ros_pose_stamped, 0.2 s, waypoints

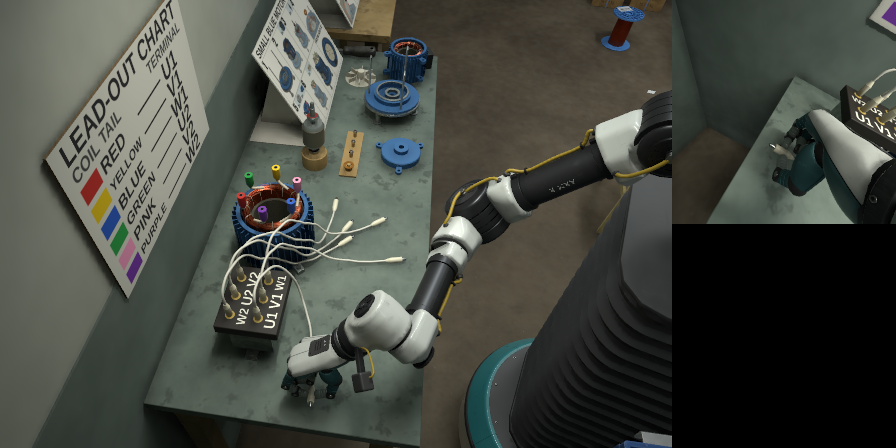R 459 -569 25, 24 5 -97, 33 -94 3, 3, tips 17 31 107, 19 54 108, 7 44 67, -10 41 60, -21 40 55. Base. Camera 749 -373 911, -58 -28 -77, -44 90 0
pose: {position: {x: 0.4586, y: -0.5689, z: 0.0245}, orientation: {x: -0.978, y: -0.169, z: -0.125, w: 0.005}}
gripper: {position: 0.0025}
thumb: {thumb_x: 0.0172, thumb_y: 0.0311, thumb_z: 0.1065}
index: {index_x: 0.0192, index_y: 0.0536, index_z: 0.1078}
middle: {middle_x: 0.0069, middle_y: 0.0436, middle_z: 0.0671}
ring: {ring_x: -0.0096, ring_y: 0.0410, ring_z: 0.0601}
little: {little_x: -0.0214, little_y: 0.0398, little_z: 0.0547}
base: {forward: 0.0000, left: 0.0000, turn_left: 0.000}

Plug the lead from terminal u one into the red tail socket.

gripper: {position: 0.0008}
thumb: {thumb_x: 0.0180, thumb_y: 0.0325, thumb_z: 0.1059}
index: {index_x: 0.0198, index_y: 0.0501, index_z: 0.1058}
middle: {middle_x: 0.0069, middle_y: 0.0440, middle_z: 0.0664}
little: {little_x: -0.0212, little_y: 0.0398, little_z: 0.0549}
